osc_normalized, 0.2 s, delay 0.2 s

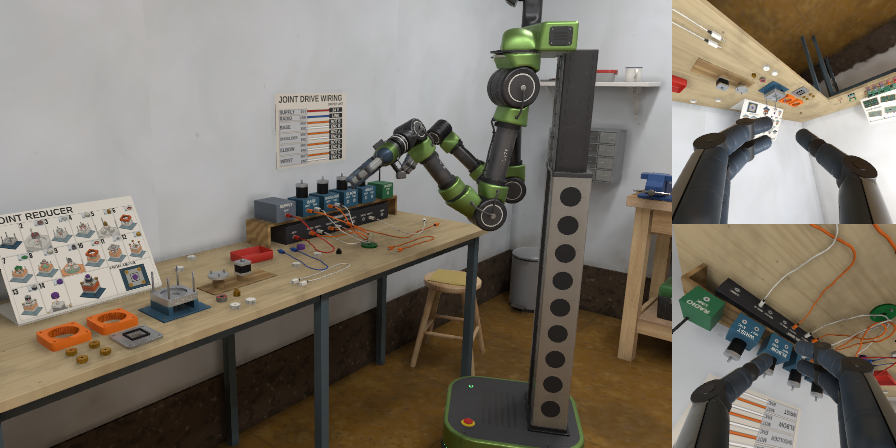R 468 -319 1093, 59 -15 -79, -17 94 -31, 24, tips 0 -21 145, 12 20 147, -12 20 146. L 494 496 1170, 69 41 -60, -34 91 24, 25, tips 0 21 145, 12 -21 146, -12 -20 146. Base. Camera 138 2093 1443, 24 -94 -24, -97 -25 0

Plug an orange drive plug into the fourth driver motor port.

[-0.028, 0.228, -0.150, -0.022, 0.133, 0.193, 0.61, 0.000, 0.000, 0.000, 0.000, 0.000, 0.000, 0.000, 0.000, 0.000, 0.000, 0.000, 0.000, 0.000, 0.000, 0.000, 0.61, 0.000, 0.000, 0.000, 0.000, 0.000, 0.000, 0.000, 0.000, 0.000, 0.000, 0.000, 0.000]
